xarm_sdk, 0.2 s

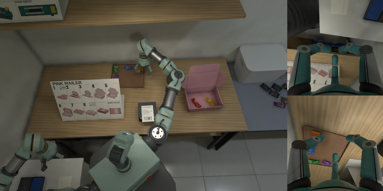R 500 -508 105, 0 2 -100, -57 82 1, 67, tips 0 -42 147, 36 21 147, -36 21 147. L 340 252 161, 0 0 -100, -1 100 0, 21, tips 0 18 132, 16 -10 133, -16 -9 133. Base. Camera -172 3 1192, 41 -29 -86, -64 -77 -4
right.set_servo_cartesian([499.7, -508.5, 104.9, 179.2, 0.4, -145.2])
right.set_gripper_position(401)
right.move_thumb(0.0, -41.7, 146.6)
right.move_index(35.9, 20.6, 146.8)
right.move_middle(-35.8, 21.1, 146.6)
left.set_servo_cartesian([340.1, 251.5, 161.3, 179.8, 0.0, -179.6])
left.set_gripper_position(124)
left.move_thumb(0.0, 17.9, 132.0)
left.move_index(16.2, -9.5, 132.7)
left.move_middle(-15.7, -9.4, 132.7)
base.move(0.0, 0.0, 0.0)

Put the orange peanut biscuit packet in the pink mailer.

right.set_servo_cartesian([564.1, -509.1, 96.1, 179.7, 0.3, -136.7])
right.move_thumb(0.0, -41.5, 146.6)
right.move_index(36.5, 21.4, 146.7)
right.move_middle(-35.5, 21.1, 146.6)
left.set_servo_cartesian([340.0, 251.6, 160.6, 179.9, 0.1, -179.6])
left.set_gripper_position(123)
left.move_thumb(0.0, 17.4, 132.0)
left.move_index(16.3, -9.6, 132.8)
left.move_middle(-16.3, -9.2, 132.4)
